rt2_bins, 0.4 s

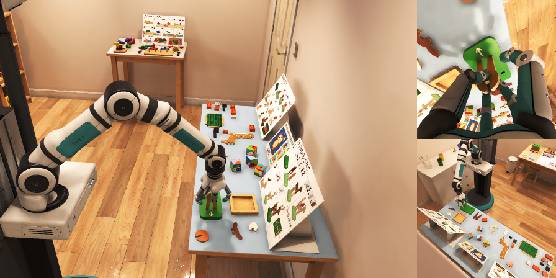R 622 239 87, -1 22 -98, -19 96 22, 8, tips 0 -7 146, 49 -16 147, 8 14 148, -8 11 151, -49 -16 147. Base. Camera 583 -864 1048, 1 85 -52, 100 2 5

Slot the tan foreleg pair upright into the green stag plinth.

0 128 128 127 128 128 128 220 128 114 132 128 128 128 132 136 130 123 140 132 128 128 128 128 128 128
